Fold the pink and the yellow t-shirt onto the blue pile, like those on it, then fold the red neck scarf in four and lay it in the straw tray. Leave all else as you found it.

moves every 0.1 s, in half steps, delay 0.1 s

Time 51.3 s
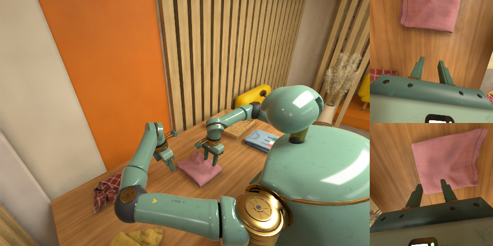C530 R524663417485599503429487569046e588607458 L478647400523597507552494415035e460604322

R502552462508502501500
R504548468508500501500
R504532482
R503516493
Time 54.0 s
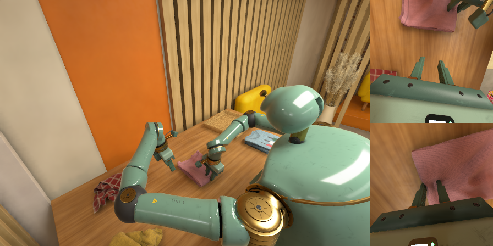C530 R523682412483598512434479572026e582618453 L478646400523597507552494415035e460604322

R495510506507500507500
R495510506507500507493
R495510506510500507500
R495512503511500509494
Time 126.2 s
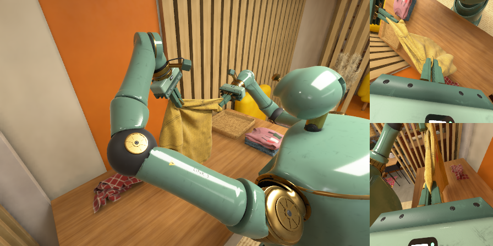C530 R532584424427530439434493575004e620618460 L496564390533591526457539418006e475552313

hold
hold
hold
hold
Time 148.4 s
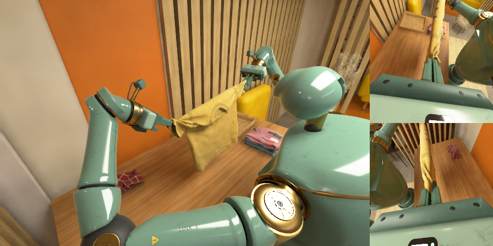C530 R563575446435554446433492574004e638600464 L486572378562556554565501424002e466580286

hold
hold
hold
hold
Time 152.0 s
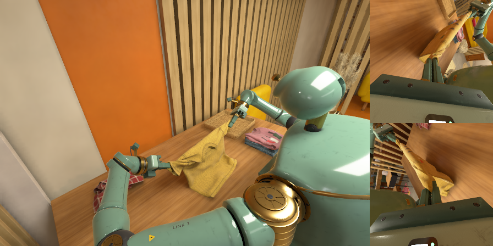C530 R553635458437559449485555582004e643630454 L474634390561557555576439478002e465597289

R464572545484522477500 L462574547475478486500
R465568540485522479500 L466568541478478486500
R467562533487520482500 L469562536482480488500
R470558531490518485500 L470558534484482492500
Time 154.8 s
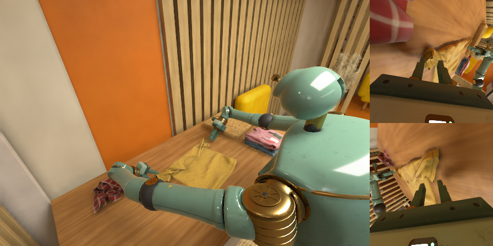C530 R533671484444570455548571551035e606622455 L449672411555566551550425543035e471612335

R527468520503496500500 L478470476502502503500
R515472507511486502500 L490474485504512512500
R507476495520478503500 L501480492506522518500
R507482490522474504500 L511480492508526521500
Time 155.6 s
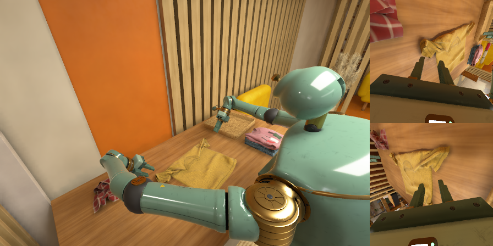C530 R540658484451577459529559575035e615619459 L448657405551574543573436523035e466599325

R516484471522476504500 L526484481505526521500
R521484471522474504500 L531484481506524523500
R521486468522474504500 L531484481508524521500
R517488466521474505500 L529486479508526521500
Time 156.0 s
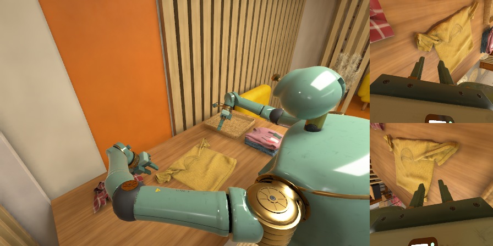C530 R544653479456583464512545589035e623620460 L455651402546581538586449505035e464593316

R517490466521474505500 L529490479506526523500
R518492470522474504500 L529492479505526521500
R518494473520474503500 L528492480507526520500
R516494474516470501500 L528494480504530517500
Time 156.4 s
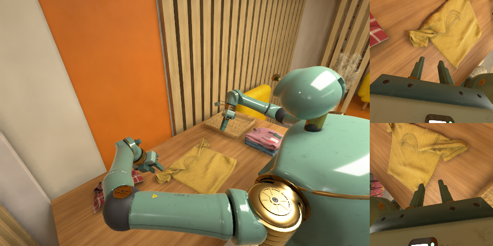C530 R548649472460587471492528596035e631619460 L461647398538586534592465485035e463588309

R516496474514468500500 L527498483500532514500
R516496474514468500500 L528498485500532514500
R516496474514468500500 L529498482500532514500
R518496473514468500500 L529498482500532514500
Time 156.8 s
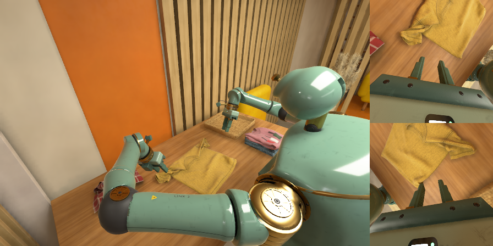C530 R552646466466590473469516594035e634615462 L468644394534590527590477462035e463585306

R516498471513468498500 L530500484500532514500
R516498471513468498500 L533498484500532514500
R519498472514468500500 L534498483500532514500
R521500471514468500500 L534498483500532514500
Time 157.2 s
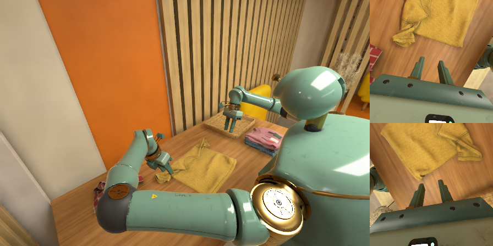C530 R556644461473593476447506584035e635611463 L475642390529594519580487441035e464582305

R519500472514468500500 L536498485500532514500e504476502
R519502472513468498500 L536500485499532513500
R518502470513468498500 L536502485499532513500
R520502469514468500500 L534504483500532514500
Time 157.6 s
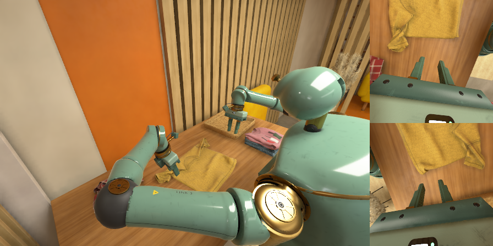C530 R561642454479596482425497566035e638607463 L485639386522597513561497421035e465577305

R521504468514468500500 L536506482502532513500
R523506467512468499500e509496499 L537506483502532513500
R521508471512472499500 L532508487501528512500
R511508485507484500500 L519508492500514507500
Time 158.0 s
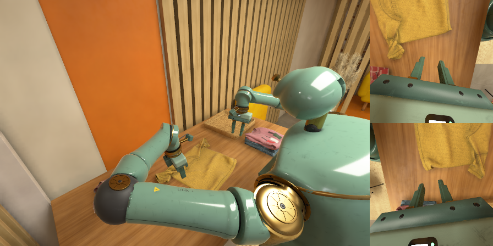C530 R565641449483598487413491548035e640606463 L492639382515598510542503409035e465575305

hold
R500510500
hold
hold
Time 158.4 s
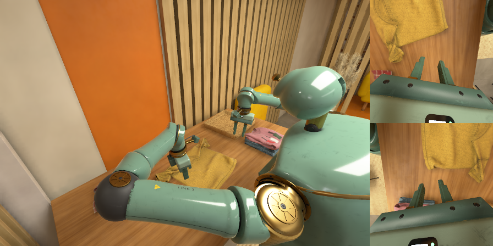C530 R567641447484598489409490541035e640605463 L494639381512599509536504407035e465574306

R498520497502500499500 L524520503497492500500
R495534493503498498500 L546534506496484501500
R495542493502498496500 L552542507495480503500
R494544492502498496500 L551544506497480502500
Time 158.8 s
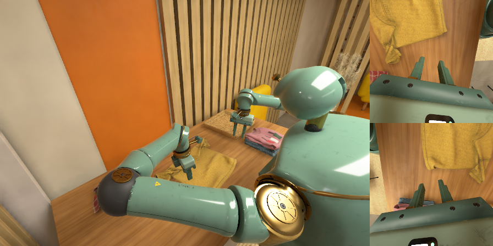C530 R566644446485598490409490541035e640606463 L499642382511599508542502409035e465574310

R491548491503498498500 L546548506497480502500
R490552490503498498500 L543552509496480501500
R491554491503498498500 L543554509496480501500
R491552491505498497503 L541554510497480502503
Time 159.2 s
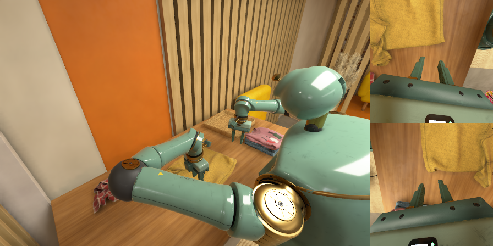C530 R564654445488599492408492539035e636611463 L510652385508600505558499418035e466579323

R492556489505496497500 L540560508498480501500
R492560489507496495496 L537566508499480498494
R492564486507496493500 L534570510499480498500
R494562485505496494500 L529570509500482500500
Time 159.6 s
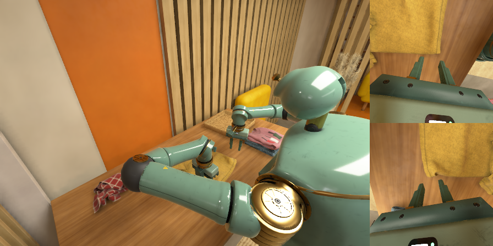C530 R563665442492600496407494536032e632615462 L518664387507600504570498428032e468587333

R499540491 L516546506502490499500
R502518496 L506520501
hold
hold
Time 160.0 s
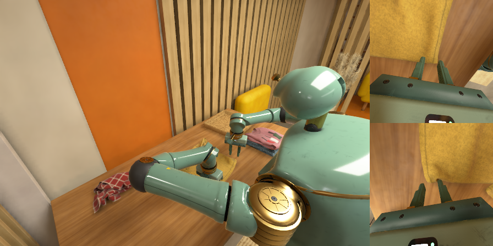C530 R562671441494600497406496535032e631617461 L521671388507600505574498433032e469591335

hold
hold
R500534497500500500503e501520494 L502528496498498501500
R500556497500500500495e500532490 L503548493498494501500
R499556498 L502550496498492501500
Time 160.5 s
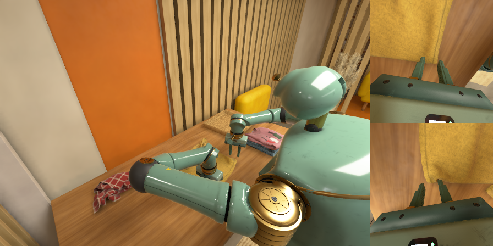C530 R562674441494600497406496535035e631621460 L522674388507600504575497434032e469594336

R499544498 L502540496498494501500
R499534498 L500530497e505506507
R500526497 L500524497
R502520499 L500518497
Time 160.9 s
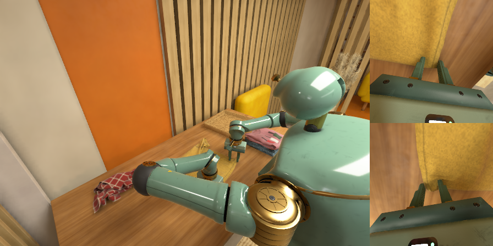C530 R562682441494600497406496535027e631624459 L521680387506600504577497437032e470596337

R502518499 L502516499
L500512500
L500512500
hold
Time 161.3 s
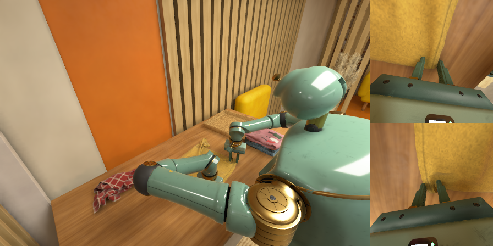C530 R562683440494600497406495535027e631624458 L521681387506600504577498437032e470597337

hold
R500512500500500500495 L498512501500500500494
R498512501500500500490 L497512502500500500490
R499512498 L497512502
R499512498499500498496 L497512502500500500493
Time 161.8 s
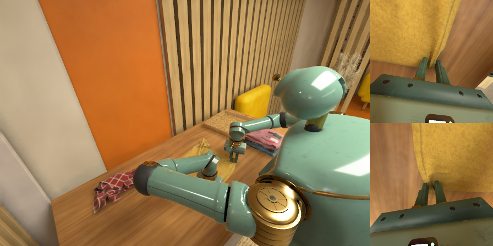C530 R562683441494600498406495535017e631624458 L521681387506600504577498437022e470597337

L495512503
R499512498500500500496 L497512502500500500496
R497512500 L497512502
R498512501500498500497 L496512501500500500496
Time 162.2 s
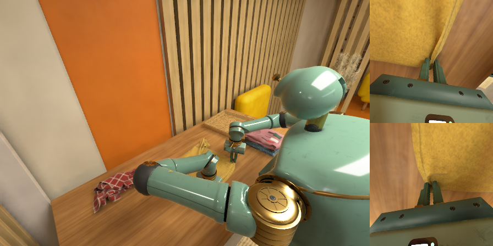C530 R561683440494600498406495535009e631624458 L520681388506600504577498437011e470597337

hold
R500512500500500500504 L498512501
R500512500502500499495 L498512501
hold
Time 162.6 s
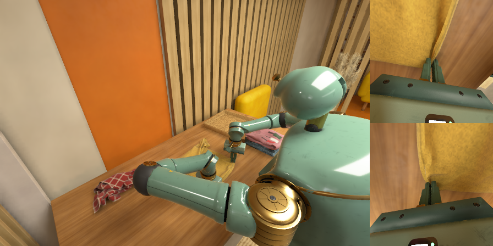C530 R561683441494600498406495535005e630624458 L520681388506600504577498437006e470597337

R497512500500500500500 L498512501
hold
R500512500
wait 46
R500510500 L498510501
R500508500 L498508501
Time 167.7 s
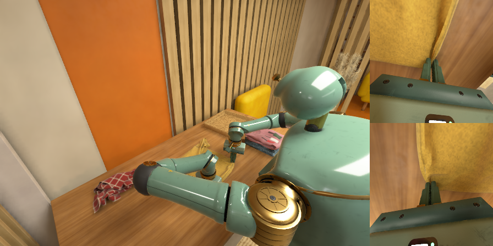C530 R561683441494600498406495534002e630624458 L520681388506600504577498437006e470597337

hold
hold
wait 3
R500510503
hold
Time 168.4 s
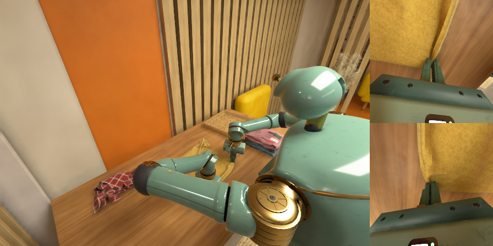C530 R561683441494600498406495534002e630624458 L520681389506600504577498437006e470596337

R500510500
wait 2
R508490487498508504500 L499492488503502500500
R513472474496516508500 L498476480506504501500
R515468470496518508500 L498472477507506500500
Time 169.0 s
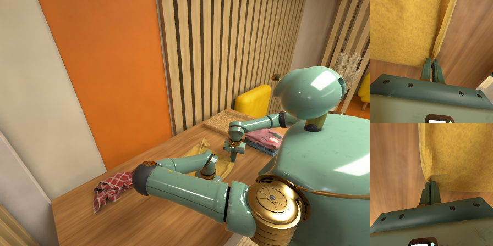C530 R561681440493600497407494537002e631624459 L519679388506600505577499436006e469595336

R514474471496518508500 L498478477506506498500
R512484472496518508500 L497488478504506499500
R514494471496518508500 L497496478506506501500
R515504470496514505500 L498504477504506499500
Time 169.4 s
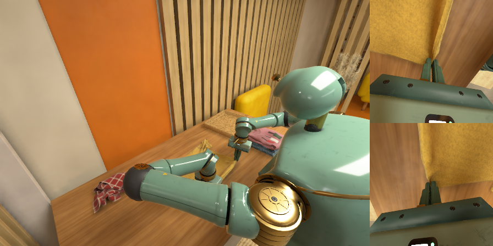C530 R564673433486599496414489550002e636623459 L519672383506599509574502433006e466591329

R516510467497514502500 L498508477502506499500
R514512468497514502500 L498512477502508499500
R513514466496514501500 L500514476502508499500
R513518466496512501500 L500516476500506500500
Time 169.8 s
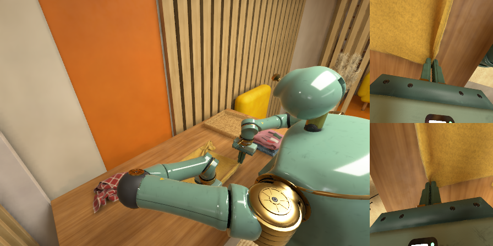C530 R567673426482598495420488559002e639626457 L519672378508599512571503429006e465591323

R513524466498512501500e504510495 L499520478502506499500
R512528465498514501500e504512495 L499524478502506499500
R512530465496512501500e503512493 L499526478501506502500
R508524480e503506498 L501520487
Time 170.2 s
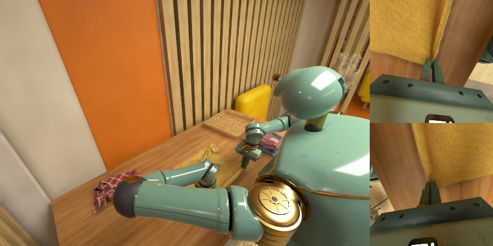C530 R570676418481598495427489568002e639628456 L519674373509599513567504426006e464592318

R503514493500502500500 L501514494500502500500
R502510499500502500500
hold
L500508500
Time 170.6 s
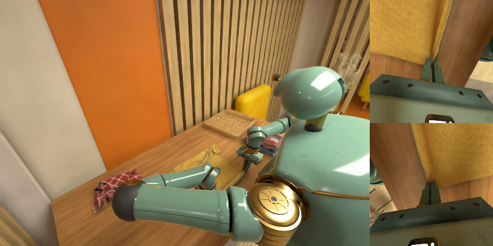C530 R571678416480598495429490570002e640629455 L519675371509599513565504424006e464593317

hold
hold
hold
R504520499 L500522497
R507530500500500500514 L500532493502500499507
